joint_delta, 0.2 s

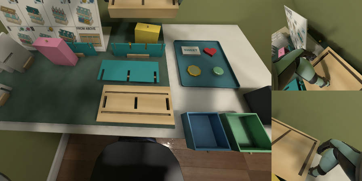R joints 119 61 -68 78 109 -82 84, 717 -130 970, -1 38 -92, 99 -10 -5, 54, tips 5 8 104, 13 76 105, 3 73 105. L joints 139 35 -97 51 -123 118 -86, 717 81 978, 28 -35 -89, -10 -94 33, 67, tips 13 0 105, 18 -79 105, 4 -79 105. Torso joints 70. Base. Camera 274 2 1126, 41 3 -91, 3 -100 -1

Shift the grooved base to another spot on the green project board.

R503530501576506495548499t507499501i505496501m500500500 L513549512609504510553485t500500500i500514501m500515498 B500500500
